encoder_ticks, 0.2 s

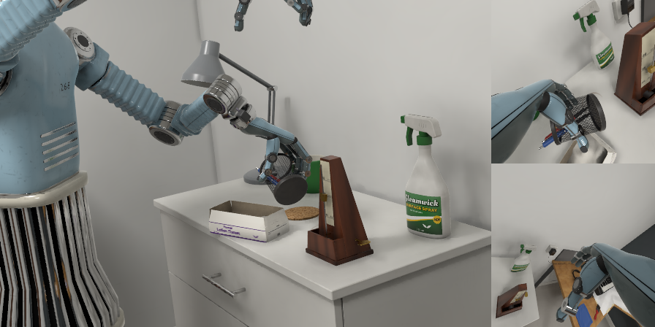R joints 111 46 -70 91 -111 85 -110, 598 4 511, 0 0 -100, 100 0 0, 108, tips 16 23 126, 25 155 127, 7 155 127, -11 156 122, -28 156 103. L joints 33 35 -27 107 12 -103 76, 540 215 141, -11 -19 -97, -75 -63 21, 84, tips 18 -30 126, 26 -132 130, 7 -130 130, -11 -129 124, -28 -156 103. Torso joints 450. Camera 936 -1377 571, -28 93 -23, 96 27 -10
3315,2571,1248,3080,786,3011,794,108,16,23,126,25,155,127,7,155,127,-11,156,122,-28,156,103,2425,2444,1740,3270,2183,878,2918,84,18,-30,126,26,-132,130,7,-130,130,-11,-129,124,-28,-156,103,450

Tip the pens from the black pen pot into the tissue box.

3315,2571,1248,3080,786,3011,794,108,16,23,126,25,155,127,7,155,127,-11,156,122,-28,156,103,2427,2451,1744,3289,2219,845,3027,69,17,-36,128,26,-130,130,7,-125,129,-11,-127,124,-28,-156,103,450
